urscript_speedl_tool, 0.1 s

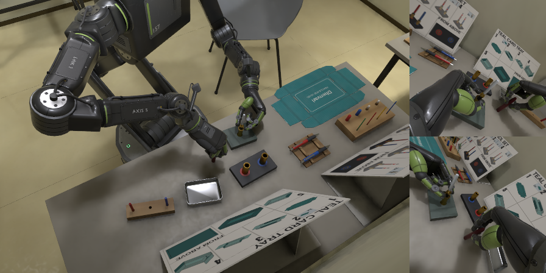R 52 834 485, 6 100 -3, 93 -7 -36, 4, tips 15 37 124, 24 55 126, 6 56 125, -10 43 56, -22 42 51. L 150 833 585, -56 31 -76, -80 0 59, 6, tips 15 -31 124, 15 -62 125, 6 -43 74, -10 -40 66, -21 -39 59. Base. Camera 1640, 2 84 54, 100 -3 0

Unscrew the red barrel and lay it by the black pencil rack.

speedl(in_tool([0.003, -0.005, 0.010, 0.00, 0.00, 0.00]), a=5) # right
rq_move(255) # right
set_thumb([0.000, 0.000, 0.000]) # right
set_index([0.000, 0.000, 0.000]) # right
set_middle([0.000, 0.000, 0.000]) # right
set_ring([0.000, 0.000, 0.000]) # right
set_little([0.000, 0.000, 0.000]) # right
speedl(in_tool([0.000, 0.000, 0.000, 0.00, 0.00, 0.00]), a=5) # left
rq_move(237) # left
set_thumb([0.000, 0.000, 0.000]) # left
set_index([0.000, 0.000, 0.000]) # left
set_middle([0.000, 0.000, 0.000]) # left
set_ring([0.000, 0.000, 0.000]) # left
set_little([0.000, 0.000, 0.000]) # left
set_base([0.000, 0.000, 0.00])
